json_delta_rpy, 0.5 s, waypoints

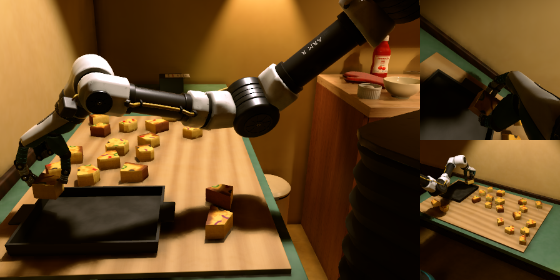R 546 -522 96, 0 0 -100, 86 -50 0, 44, tips 15 16 124, 24 75 125, 6 75 125, -10 43 56, -22 42 51. Base. Camera 649 225 439, -51 -78 -36, -84 54 1

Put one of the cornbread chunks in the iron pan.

{"arm": {"position": {"x": 0.2, "y": 0.9, "z": 0.1}, "rotation": {"roll": 0.0, "pitch": -0.1, "yaw": 0.0}, "grip": 0.31, "thumb": {"thumb_x": 0.2, "thumb_y": 9.0, "thumb_z": -1.0}, "index": {"index_x": -0.9, "index_y": -4.3, "index_z": -0.2}, "middle": {"middle_x": -0.1, "middle_y": -4.5, "middle_z": -1.0}, "ring": {"ring_x": -0.1, "ring_y": 0.3, "ring_z": -0.3}, "little": {"little_x": 0.4, "little_y": 0.0, "little_z": 0.1}}, "base": {"forward": 20.1, "left": 43.5, "turn_left": 1.0}}
